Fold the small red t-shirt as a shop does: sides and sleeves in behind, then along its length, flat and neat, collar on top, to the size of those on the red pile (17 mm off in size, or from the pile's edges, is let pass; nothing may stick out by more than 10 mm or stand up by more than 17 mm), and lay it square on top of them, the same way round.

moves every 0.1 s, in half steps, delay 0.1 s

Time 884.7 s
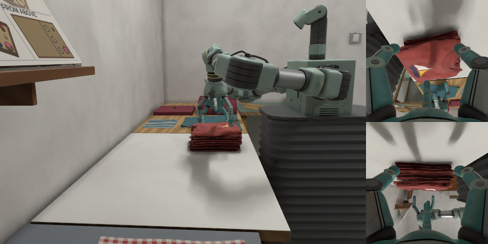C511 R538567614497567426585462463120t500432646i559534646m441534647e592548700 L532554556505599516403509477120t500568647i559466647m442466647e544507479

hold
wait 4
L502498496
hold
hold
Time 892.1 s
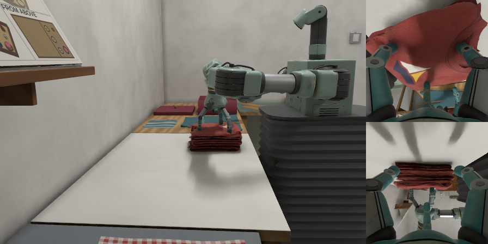C511 R538567614497567426585462463120t500432646i559534646m441534647e592548700 L534568573505599511401506486128t500572646i562464646m438464647e538515496

hold
hold
Li499502501
Lt500499501
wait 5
Li499503501
hold
Lt500500501i498503502
hold
hold
hold
Lt500500499
hold
L503500497
L503496497
L503490497i498502500
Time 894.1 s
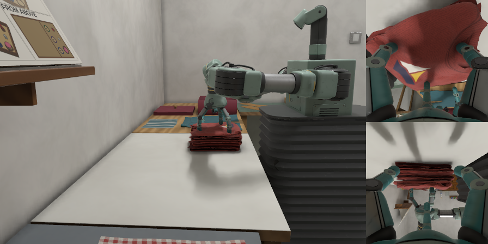C511 R538567614497567426585462463120t500432646i559534646m441534647e592548700 L534568573505599510401506486128t500572646i562464647m438464647e538515497

L502484496t500499500
L501478498504498502500
L501474498
L503472499504498502500i500501500
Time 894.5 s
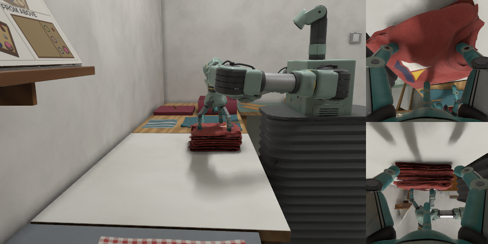C511 R538567614497567426585462463120t500432646i559534646m441534647e592548700 L534566572504599512401506486126t500571646i561466647m438464647e538513496

L503470497t500501500i501499500
L504470495
L502470495
L503474493
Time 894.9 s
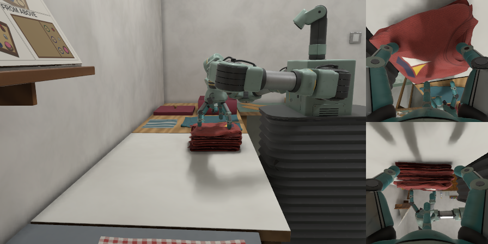C511 R538567614497567426585462463120t500432646i559534646m441534647e592548700 L534561572504599513401506485127t500572646i562465647m438464647e538510495

L501476492
L501478492
L501482494
L502486495
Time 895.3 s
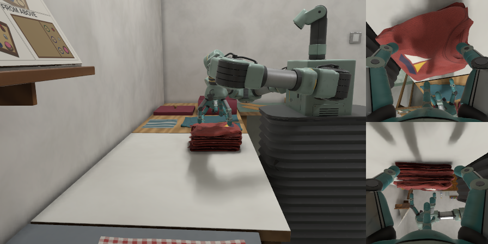C511 R538567614497567426585462463120t500432646i559534646m441534647e592548700 L534558571504599513401506485127t500572646i562465647m438464647e539508494

hold
hold
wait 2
Lt500491500i494503500m507504500
L503498497499502502500t500487500i490505500m510506500
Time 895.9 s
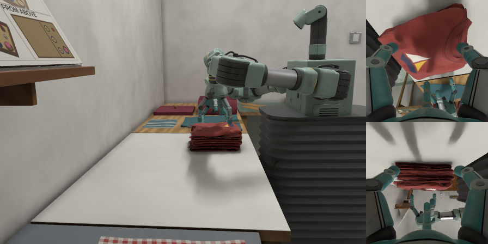C511 R538567614497567426585462463120t500432646i559534646m441534647e592548700 L534557571504599513401506485127t500572646i562465647m438464647e539507494

Li490505500m510506500
L504500495t500493500i491505500m510506500
L504500495500502500500t500496500i491506500m510506500
L505500494500502500500t500496500i491506500m510506500
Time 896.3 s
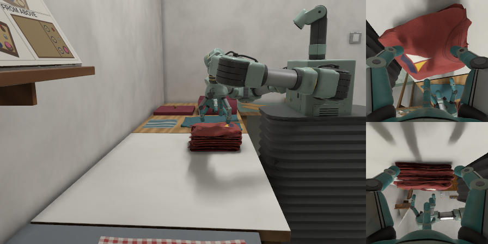C511 R538567614497567426585462463120t500432646i559534646m441534647e592548700 L535558571503599512401505486103t500559646i551470647m449470647e539507494

Lt500494500i490506500m510506500
L505500494498504499500t500492500i490506500m510506500
L505500494t500492500i490506500m510506500
L505500494497504501500t500492500i489506500m510506500
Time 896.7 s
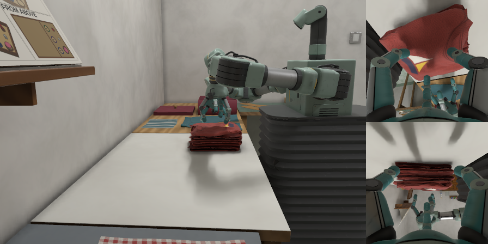C511 R538567614497567426585462463120t500432646i559534646m441534647e592548700 L535558570504599512401505487080t500553646i540477647m461477647e539507494

L505500494t500488500i489506500m511506500
L505500494499504502500t500488500i489506500m511506500
L505500494t500488500i489506500m511506500
L505500494498504499500t500488500i490506500m509505500
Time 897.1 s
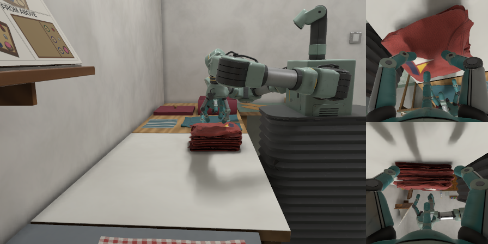C511 R538567614497567426585462463120t500432646i559534646m441534647e592548700 L536558570503599511401505489049t500538647i526485647m475485647e539507493

L506500492t500488500i494503499m505503499
L506500492497504501500t500488500i496502499m503502500
L506500492t500498499i494503498m506503498
L506500492497504501500t500493497i486508494m514508494
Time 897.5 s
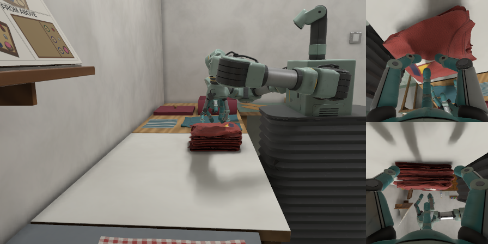C511 R538567614497567426585462463120t500432646i559534646m441534647e592548700 L536559569504599510401505491030t500525647i519489647m481489646e539507493

L506500492t500498499i498501499m502501499
L506500492497504501500t500490497i493504496m507504496
L506500492t500501502i508496503m493496503
L505500494499504502500t500501501i501500501m499500501e499512497
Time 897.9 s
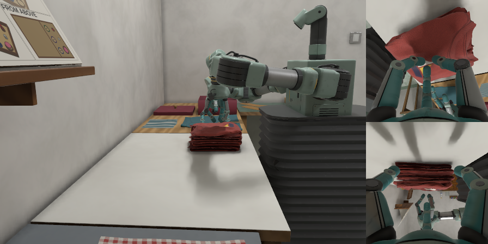C511 R538567614497567426585462463120t500432646i559534646m441534647e592548700 L537559568504600509400504492015t500519645i511493644m488493644e539507493

L505500494500504500500t500503502i507496503m493496503
L505500494500504500500t500501501m496498502
L505500494498504499500
L505500494i502499501
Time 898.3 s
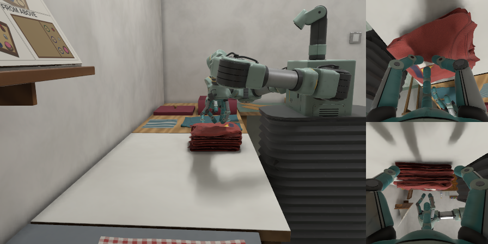C511 R538567614497567426585462463120t500432646i559534646m441534647e592548700 L537559567503600508400504495022t500520646i516491646m484491646e539508492

L505500494497504501500
L505500494
L505500494
L505500494500502500500
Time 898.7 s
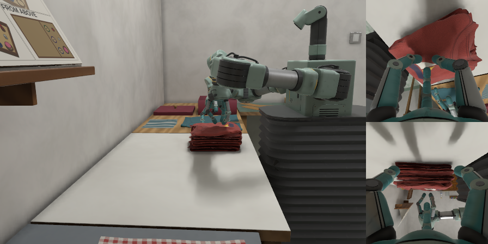C511 R538567614497567426585462463120t500432646i559534646m441534647e592548700 L538560566503600507400504497025t500521647i518490647m483490647e539508492

L504500495500502500500
L504500495
L504498495499502502500
L504498495
